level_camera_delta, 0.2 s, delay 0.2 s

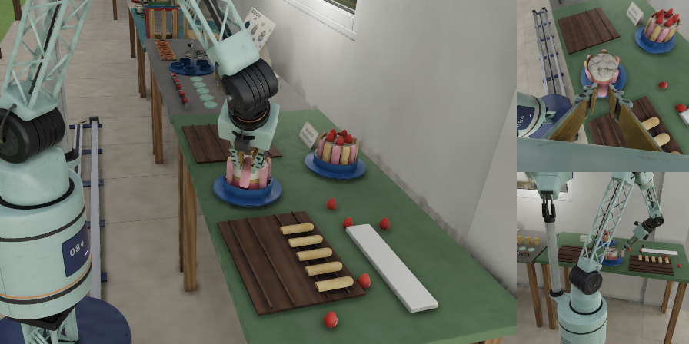R 12 588 1141, 2 81 59, 97 12 -20, 25. Base. Camera 743, 3 47 88, 100 -7 0

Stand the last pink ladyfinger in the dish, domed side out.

R491511529503498487496 B500500500
